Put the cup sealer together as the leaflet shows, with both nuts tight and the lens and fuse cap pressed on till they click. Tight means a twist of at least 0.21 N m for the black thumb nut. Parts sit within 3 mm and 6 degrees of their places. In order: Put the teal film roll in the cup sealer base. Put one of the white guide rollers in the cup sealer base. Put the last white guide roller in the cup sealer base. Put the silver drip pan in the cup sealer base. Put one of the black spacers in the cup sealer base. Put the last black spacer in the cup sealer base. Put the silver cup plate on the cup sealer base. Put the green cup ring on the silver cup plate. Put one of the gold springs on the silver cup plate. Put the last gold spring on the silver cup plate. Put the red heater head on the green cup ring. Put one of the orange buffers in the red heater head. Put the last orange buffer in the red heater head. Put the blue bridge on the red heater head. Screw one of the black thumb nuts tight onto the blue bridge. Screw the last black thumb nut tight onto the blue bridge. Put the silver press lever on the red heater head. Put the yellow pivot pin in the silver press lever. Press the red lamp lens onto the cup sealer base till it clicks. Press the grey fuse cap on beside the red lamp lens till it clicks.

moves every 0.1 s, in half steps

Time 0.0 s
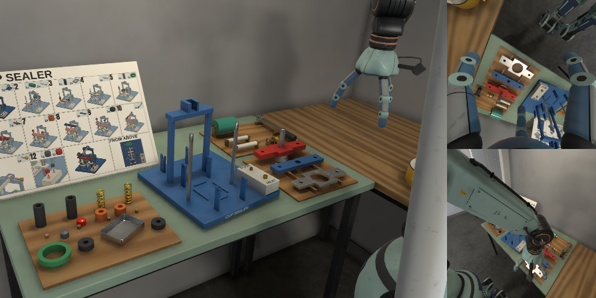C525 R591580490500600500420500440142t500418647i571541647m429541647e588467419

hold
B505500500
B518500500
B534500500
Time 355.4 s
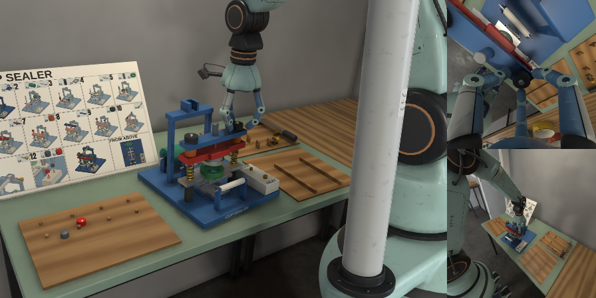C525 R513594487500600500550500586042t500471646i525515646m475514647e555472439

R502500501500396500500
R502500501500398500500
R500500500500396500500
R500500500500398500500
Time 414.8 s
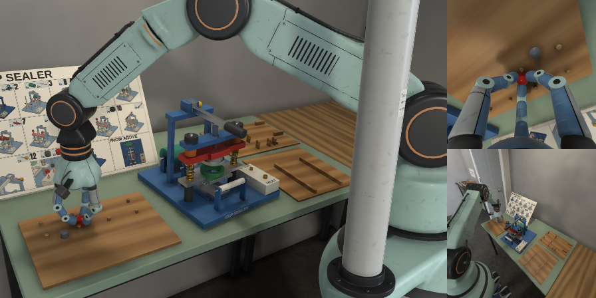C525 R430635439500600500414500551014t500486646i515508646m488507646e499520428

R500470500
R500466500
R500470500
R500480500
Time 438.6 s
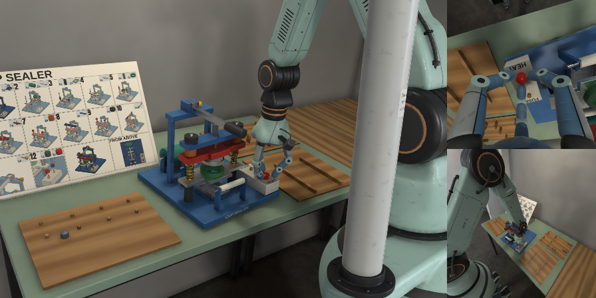C525 R534624485500600500401500515027t500478647i519511646m482511646e552482454

R503450499
R507434499
R509428500
R507450499
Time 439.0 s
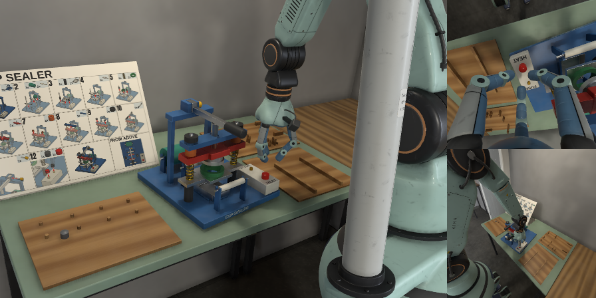C525 R535610484500600500401500515027t500478647i519511646m482511646e558474444

hold
hold
hold
R499458497500498500500
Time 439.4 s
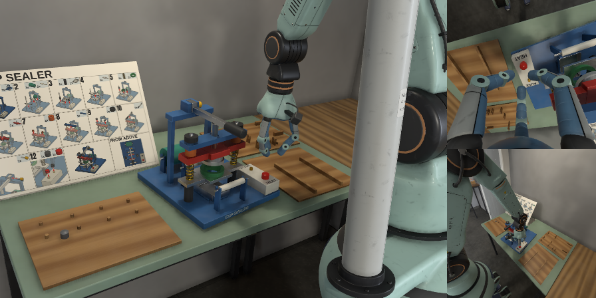C525 R536608484500600500401500515027t500478647i519511646m482511646e559473443

R498414495499496502500
R495398491
R489400490500498500500
R475406483500496500500
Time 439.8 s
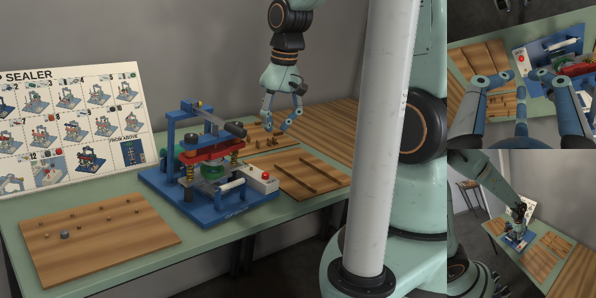C525 R534588483499600500401499513027t500478647i519511646m482511646e567466429

R460416473499494502500
R442438460499492502500
R426462450499492502500
R416482445499492502500
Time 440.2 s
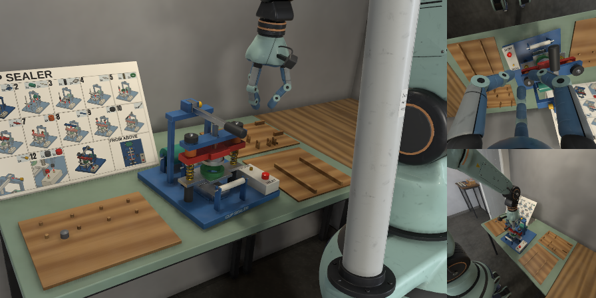C525 R522574475498600501400498508027t500478647i519511646m482511646e571463420

R416496443499492502500
R416500443498492504500
R415498442498492504500
R412500443498492504500
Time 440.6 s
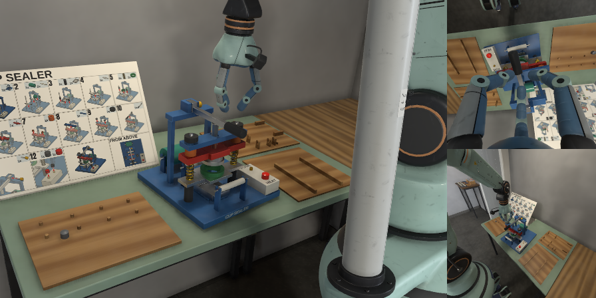C525 R504573462497600501400497502027t500478647i519511646m482511646e567464421

R411506445498492504500
R409512449498492504500
R409516453498494504500
R409524458498494504500
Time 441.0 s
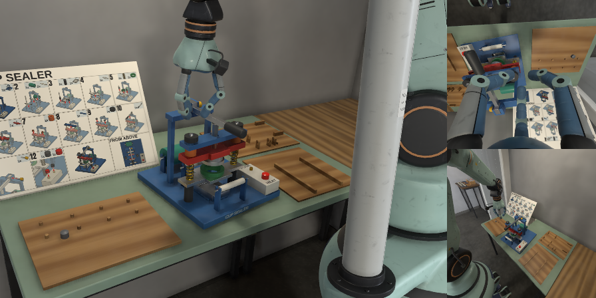C525 R485575451496600500400496497027t500478647i519511646m482510646e556467423

R410532460498492504500
R412542461499492502500
R416546463499492502500
R417548466498494504500
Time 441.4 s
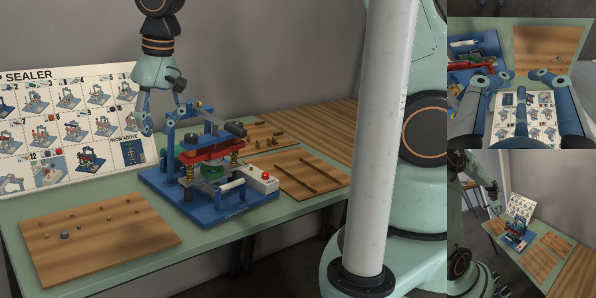C525 R466583443496600500400496491027t500478647i519511646m482510646e540474425

R417550468500494504500
R417552470500492504500
R417554470500492504500
R417554470498494504500
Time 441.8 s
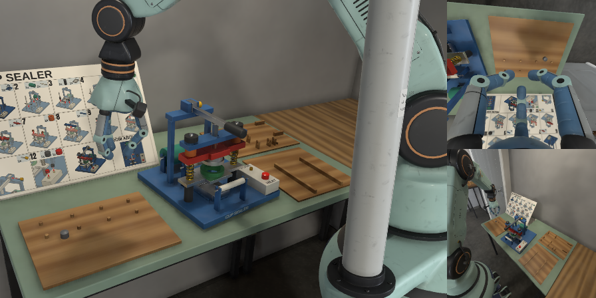C525 R448594436494600499401494486027t500478647i519511646m482510646e525484425

R421554470498494504500
R426560473501494503500
R433564478501494503500
R446570482
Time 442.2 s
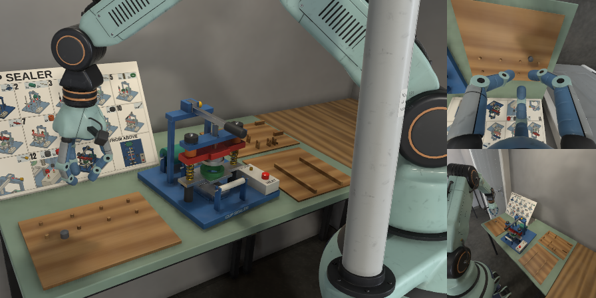C525 R432606430494600499402493481027t500478647i519511646m482510646e510498423

R464572487
R478570489501498503500
R486568493
R489560495
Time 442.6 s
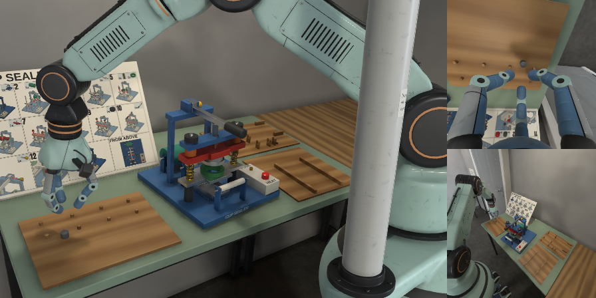C525 R427621428493600499402493480027t500478647i519511646m482510646e503510422

R491552496499500502500
R495540496
R497526496
R499514497
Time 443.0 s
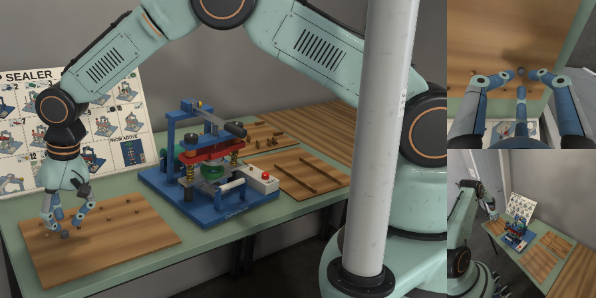C525 R425630427492600498402492480027t500478647i519511646m482510646e500515422

R500506500
hold
hold
R500502500t500501500
R498506499t500504498i496498498m504498498
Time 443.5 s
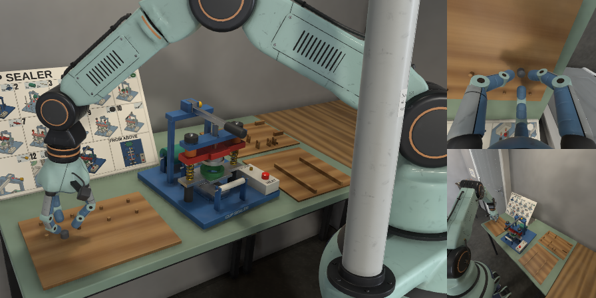C525 R425631427492600498402492480027t500478647i519511646m482510646e499516422

R498512499t500503499i498499500m502499500
R498516499t500503499i497498499m504498499
R500518500t500505499i495497498m506497498
R500518500t500498501i502501501m499501501
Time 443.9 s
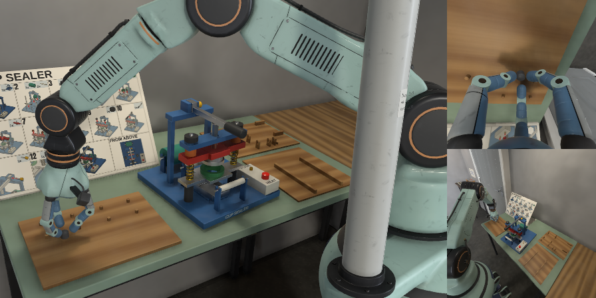C525 R425634427492600498402492480019t500482645i515509645m486508645e498518422

R501514498t500501500i498499500m502499500
R500508500t500498501i502501502m497502502
R500504500m498501501
hold
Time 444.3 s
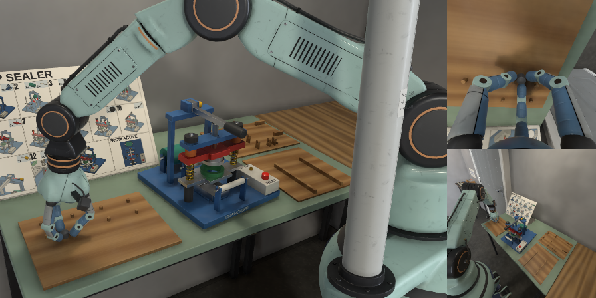C525 R425636427492600498402492480020t500482646i516509646m485509646e498519422

hold
Rt500504500i496498500m504497500
hold
Rt500504500i496498500
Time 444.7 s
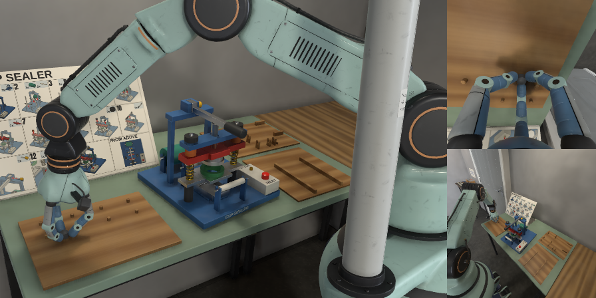C525 R425636427492600498402492480015t500485646i513508647m487508647e498519422

Ri496497500
Rt500503498i495497497m505497497
Rt500507496i490494494m510494494
Rt500510494i487492491m515492491
Ri488493493
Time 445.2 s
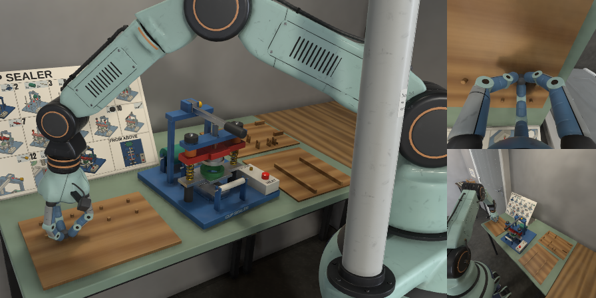C525 R425636427492600498402492480012t500486646i512507646m488507646e498519422

Rt500509496m513493493
hold
hold
R500494500
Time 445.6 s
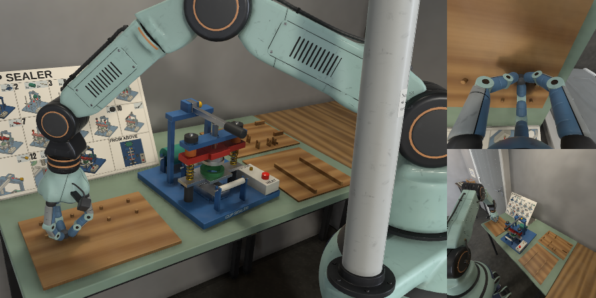C525 R425636427492600498402492480011t500486646i511506646m488507646e498519422

R500486500
R500478500
R500472500
R500468500
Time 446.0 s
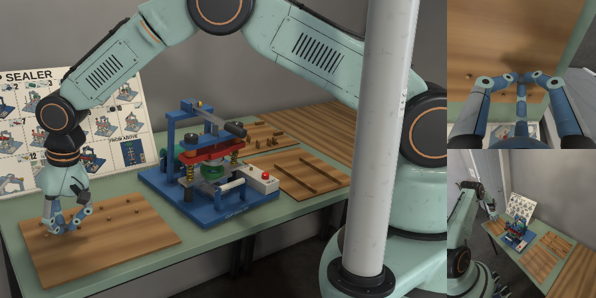C525 R425632427492600498402492480011t500486646i511506646m488507646e499517422

R500468500
R500482500
Ri489494494m512492493
R498500499
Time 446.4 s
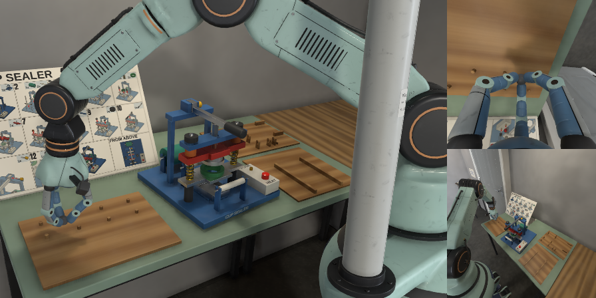C525 R425628427492600498402492480011t500486646i511506646m488507646e500514422

hold
R502496501
R511484505
R522468513500498500500
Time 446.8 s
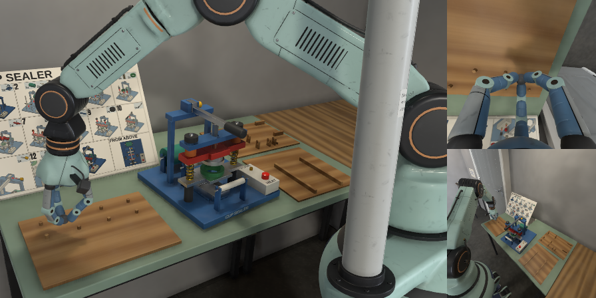C525 R426626427492600499402492480011t500486646i511506645m488507646e501513422

R533448519500494500500
R542432523500494500500
R549422526500494500500
R553418528500492500500
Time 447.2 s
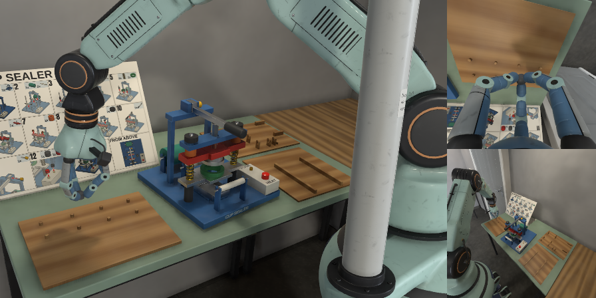C525 R434612432491600498403491476011t500486646i511506645m488507646e510499424

R556420527498492499500t500510495m511491493
R559424529498492499500
R565428527500492500500
R569434527500490500500
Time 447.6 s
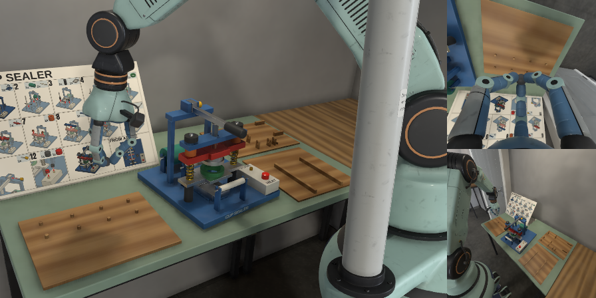C525 R447596438490599497405490470011t500486646i511506645m488506646e524485426

R574440530498490499500
R578446532498488499500
R582452533500488500500
R583456536500488500500
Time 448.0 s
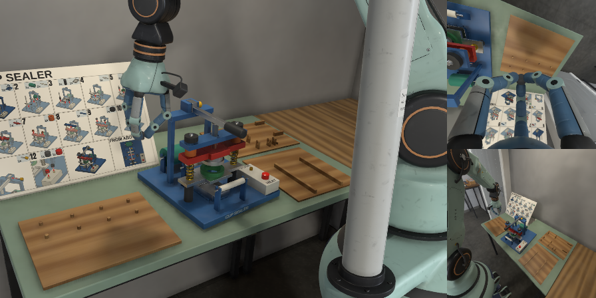C525 R464584444489599496408489462011t500486646i511506645m488506646e541474426

R585458540500488500500
R585462544498488499500
R584468548498488499500
R579476552500488500500
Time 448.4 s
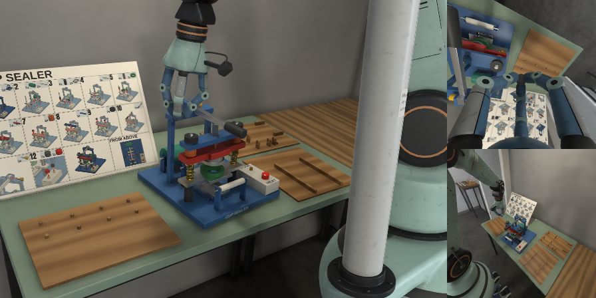C525 R482576454489599494412487454011t500486646i511506645m488506646e556468425

R579486561501490498500
R576494568501490498500i491494495
R575498570500490500500
R577502569500488500500
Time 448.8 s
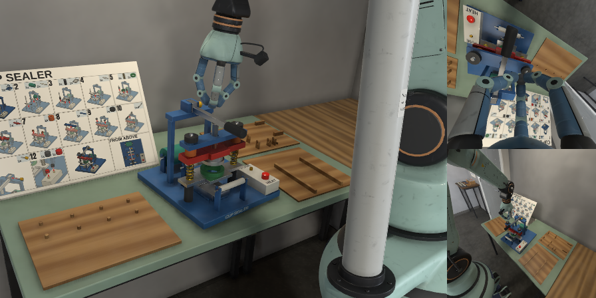C525 R499573467488599493416486447011t500486646i511506645m488506646e564466425

R576502567500490500500
R576502568500490500500
R576502568501490498500
R574504567501490498500
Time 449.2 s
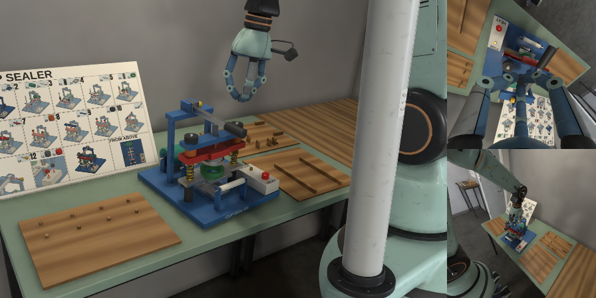C525 R516574482488599491421485441011t500486646i511506645m488506646e566466428

R571512568500490500500
R568524567500490500500
R549546555501492498500
R527568540
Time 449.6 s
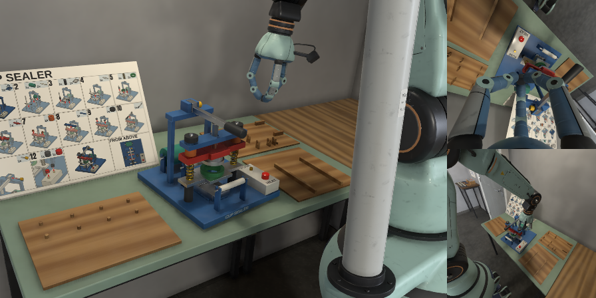C525 R529579495488599490425484436011t500486646i511506645m488506646e566468436

R506580523503498499500
R494580508
R489576499
R489572495
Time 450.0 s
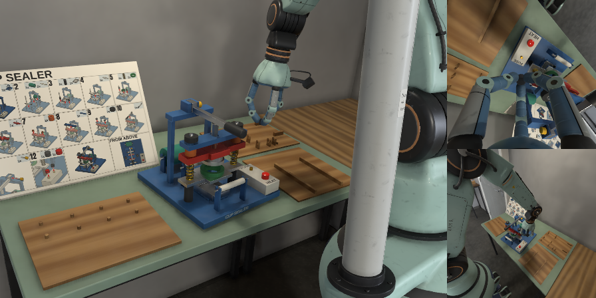C525 R529596498489599490426485435011t500486646i511506645m488506646e561474447

R488568492
R489564490
R491560491
R492558494
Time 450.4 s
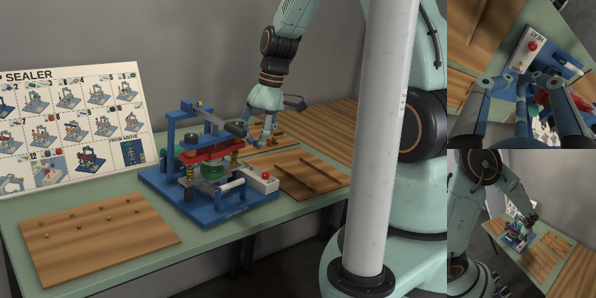C525 R527611496489599490426485435011t500486646i511506645m488506646e556480454

R494550495
R494540495
R496528494
R498520495t499511495i492494495
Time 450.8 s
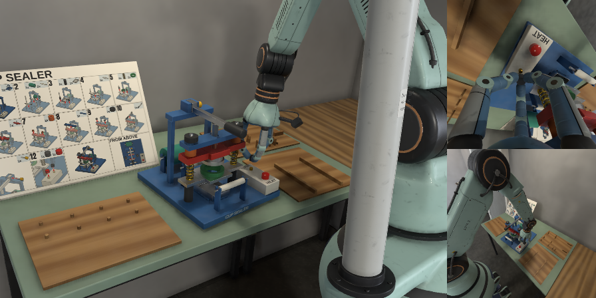C525 R526620495489599490426485435011t500486646i511506645m488506646e553484459

hold
hold
hold
R500502500
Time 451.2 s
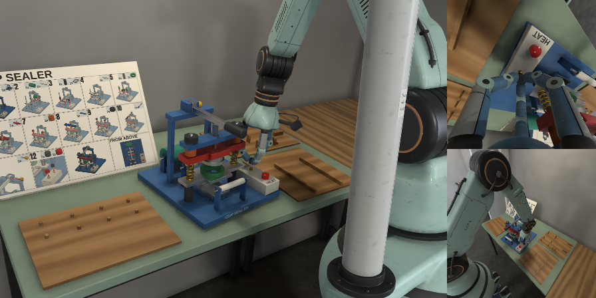C525 R526621495489599491426485435011t500486646i511506645m488506646e553485459

R500504500
R500506500
R498508499
R498508499
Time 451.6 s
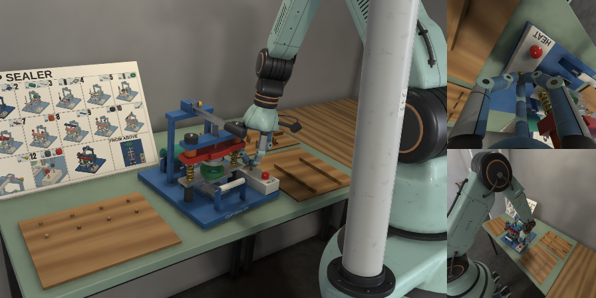C525 R525622495489599490426485435011t500486646i511506645m488506646e552486460

R501508498
R501506498
R500504500
hold
hold
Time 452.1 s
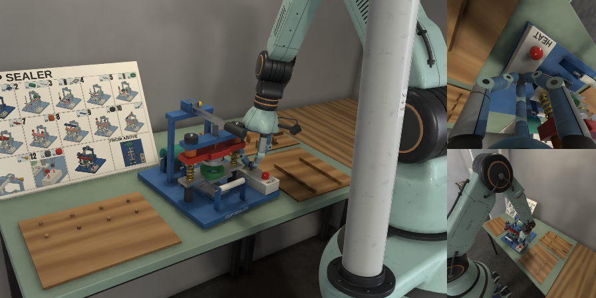C525 R525623494489599491426485435011t500486646i511506645m488506646e552486461

Rt499511494i492495496m512492493
hold
hold
hold
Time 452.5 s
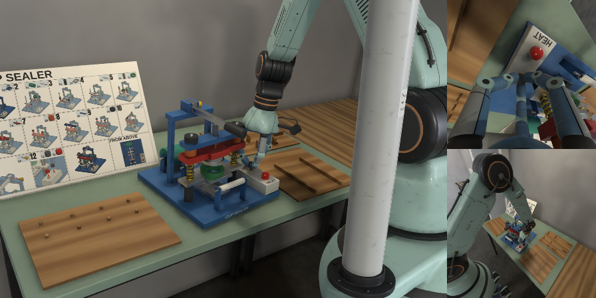C525 R526623495489599491426485435011t500486645i511506646m488506646e552486461

hold
R499502502
R499504502
R502504501
R502504501
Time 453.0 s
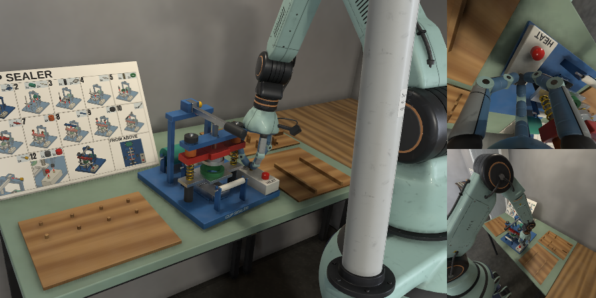C525 R526624495489599491426485435011t500486645i511506646m488506646e552487461

R500504500
R500504500
R500504500
R498504499
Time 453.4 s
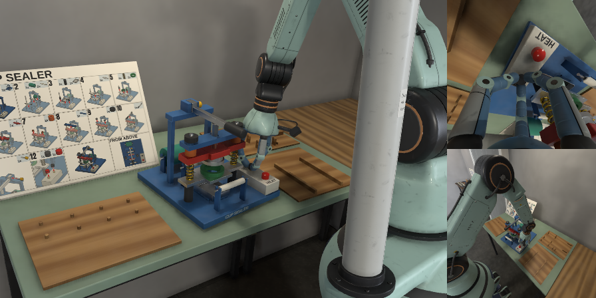C525 R526625495489599491426485435011t500486645i511506646m488506646e551487462

hold
R500502500t499510495m512491492
hold
hold
hold
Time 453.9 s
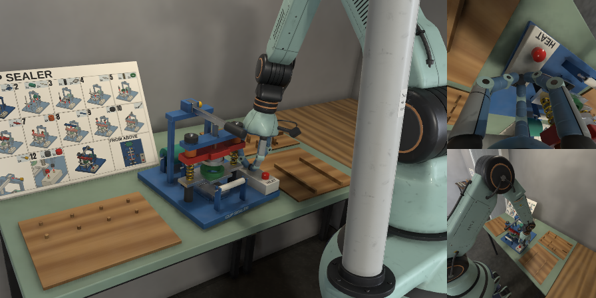C525 R526625495489599491426485435011t500486645i511506646m488506646e551488462

Rt499505498i496498498m506495497
Rt500501500i499500500m500500501
Rt500498500i502501500m498501500
Rt500497500i502501500
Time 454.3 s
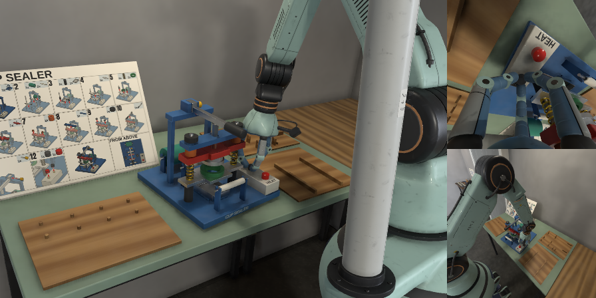C525 R526625495489599491426485435014t500485646i512507646m486507647e551488462

Rm499501499
hold
R500498500t500501500i502501500m499501500
R500496500t500499500m498501500
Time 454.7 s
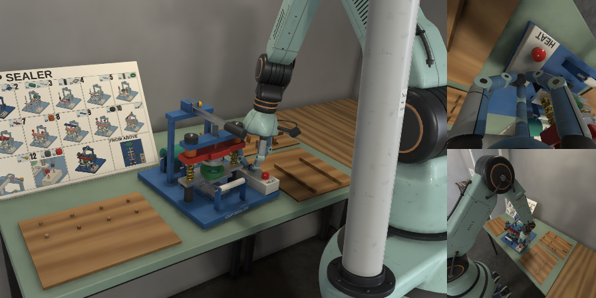C525 R526625495489599491426485435017t500483646i514508646m486508646e551488462

R500494500i502502500
R502492501t500498501
R502490501m499501501
R502490501
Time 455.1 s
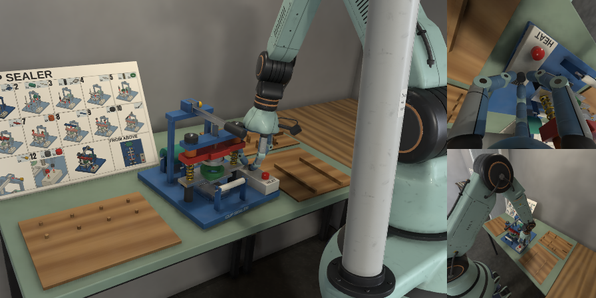C525 R526623495489599491426485435021t500481646i516509646m484509646e552487461

R500492500
R499492502
hold
hold
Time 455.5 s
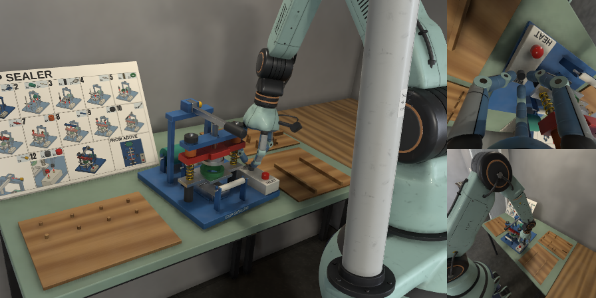C525 R526622495489599491426485435022t500481647i516509646m483510647e552486460

hold
Rt500505500i497498501m505497500
hold
Rt500505500i496498500m505497500
Rt500505500i495497500m505497500
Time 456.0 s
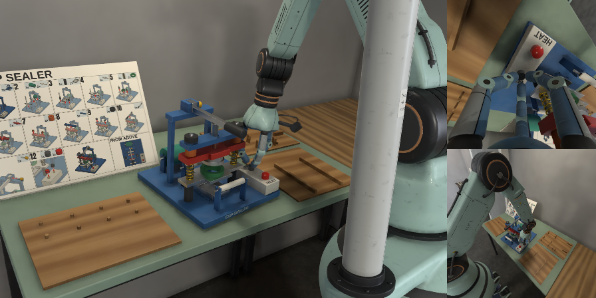C525 R526622495489599491426485435013t500486647i513508647m487507647e552486460

Rt500505500i495497500m505497500
Rt500505500i495497500m505497500
Rt500505500i495497500m506497500
Rt500505499i495497499m505497499
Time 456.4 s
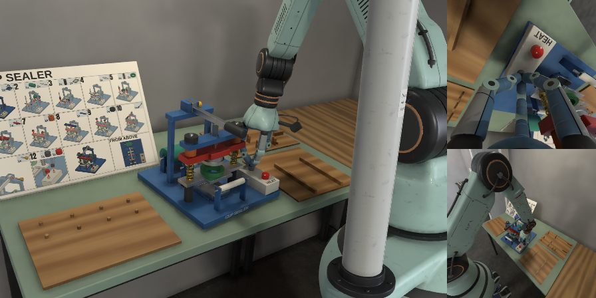C525 R526622495489599491426485435003t500491647i509505647m492504647e552486460

Rt500504498i495497497m506497497
R500502500t500513493i484490490m517490489
R500504500t500521486i474485479m527484478
R500506500t500526482i469482472m532481471
R500508500t500521486i473484478m528484477
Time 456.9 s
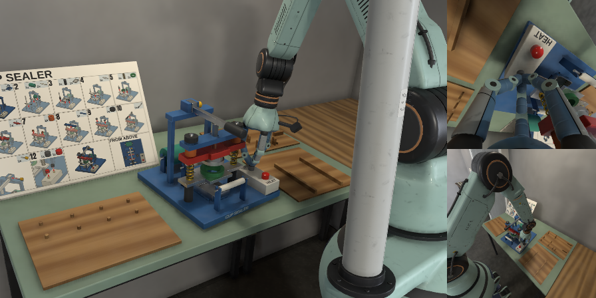C525 R526622495489599491426485435000t500495646i506504646m495503647e552486460

R500512500t500517490i478487483m523487482
R500514500t500513493i483490488m518489487
R499516502t500509496i488493493m513492492
R499518502t500505498i493495496m508495495
